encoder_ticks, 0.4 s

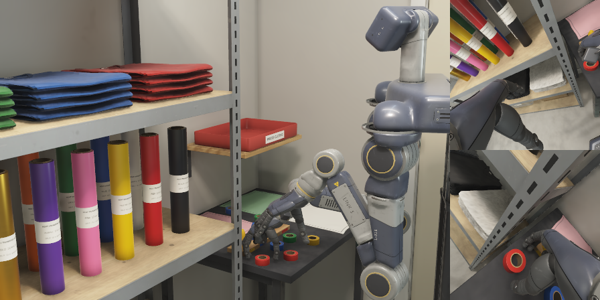R joints 11 -1 -29 105 -12 -69 19, 440 -112 779, 0 0 -100, 100 0 0, 69, tips 15 4 124, 24 89 126, 6 89 126, -10 40 66, -21 39 60. L joints -23 4 1 142 -14 -110 12, 334 141 946, 0 0 -100, -100 0 0, 96, tips 15 12 123, 21 -106 124, 4 -106 125, -13 -107 122, -28 -104 102. Torso joints 573. Base. Camera 116 1487 1490, 26 -94 -22, -97 -26 -2
2177,2032,1714,3247,1911,1264,2260,69,15,4,124,24,89,126,6,89,126,-10,40,66,-21,39,60,1789,2088,2064,3669,1893,791,2189,96,15,12,123,21,-106,124,4,-106,125,-13,-107,122,-28,-104,102,573,0,0,2048

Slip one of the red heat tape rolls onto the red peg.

2156,2042,1693,3235,1889,1258,2304,70,15,4,124,24,89,126,6,89,126,-10,40,66,-21,39,59,1789,2088,2064,3669,1893,791,2189,96,15,12,123,21,-106,124,4,-106,125,-13,-107,122,-28,-104,102,573,0,0,2048
